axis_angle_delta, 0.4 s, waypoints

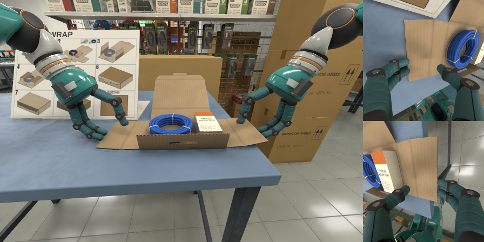R 398 -339 895, 19 42 -89, -38 -80 -46, 55, tips 0 -37 145, 12 35 146, -12 36 146. L 546 -7 892, -20 -44 -87, -36 -80 49, 56, tips 0 37 146, 12 -36 146, -12 -36 146. Base. Head -25 27. Camera 191 -38 1067, 81 -38 -46, -42 -91 0

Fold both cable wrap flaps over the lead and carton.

right gripper: 5.5; thumb: 0.0 0.0 0.0; index: 0.0 0.0 0.0; middle: 0.0 0.0 0.0
left position: -0.5 -0.6 -0.2; rotation: -0.70 0.64 -0.32 0.5; gripper: 5.5; thumb: 0.0 0.0 0.0; index: 0.0 0.0 0.1; middle: 0.0 0.1 0.1
base: 0.0 0.0 0.0
